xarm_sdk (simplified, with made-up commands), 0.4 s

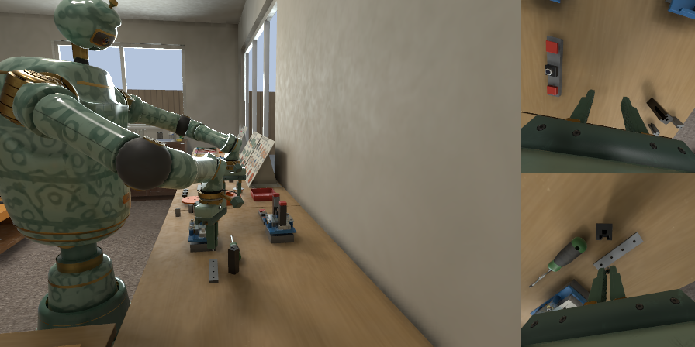R 412 -127 852, 0 1 -100, -37 -93 -1, 8. L 471 266 874, 0 0 -100, -100 -5 0, 48. Base. Camera 455 -958 1216, 11 97 -20, 99 -11 1
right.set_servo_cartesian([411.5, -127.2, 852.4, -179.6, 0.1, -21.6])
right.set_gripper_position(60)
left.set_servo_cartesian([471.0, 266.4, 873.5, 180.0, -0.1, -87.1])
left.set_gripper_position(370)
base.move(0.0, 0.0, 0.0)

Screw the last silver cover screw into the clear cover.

right.set_servo_cartesian([411.8, -66.9, 892.5, -180.3, 0.1, 18.5])
right.set_gripper_position(4)
left.set_servo_cartesian([471.1, 266.6, 873.4, 180.0, -0.1, -87.1])
base.move(0.1, 0.0, 0.0)
